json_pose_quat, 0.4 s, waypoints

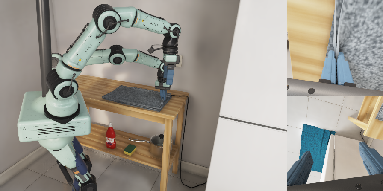R 453 -212 1046, 0 0 -100, 34 94 0, 94. L 600 87 804, 12 2 -99, -70 71 -7, 6. Camera -43 -1098 1372, 36 85 -38, 93 -38 3
{"right": {"position": [0.453, -0.212, 1.046], "rotation": [0.001, -0.173, -0.985, -0.002], "gripper": 0.094}, "left": {"position": [0.600, 0.087, 0.804], "rotation": [0.059, -0.383, 0.922, -0.016], "gripper": 0.006}}

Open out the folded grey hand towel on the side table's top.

{"left": {"position": [0.550, 0.144, 0.953], "rotation": [-0.004, -0.383, 0.924, 0.016], "gripper": 0.007}}
